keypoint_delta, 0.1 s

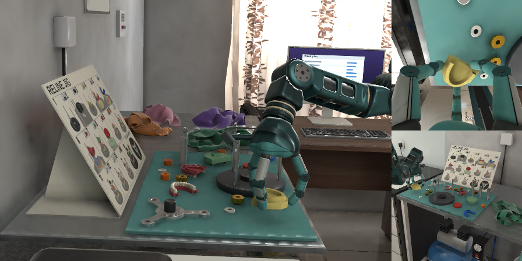R 160 342 905, 0 100 -1, 52 1 86, 61, tips 0 -37 151, 33 19 152, -36 21 152. Base. Camera 400, 1 23 97, 100 -3 0

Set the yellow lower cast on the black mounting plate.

R498456534508499509492500485t500510497i486492496m517490495
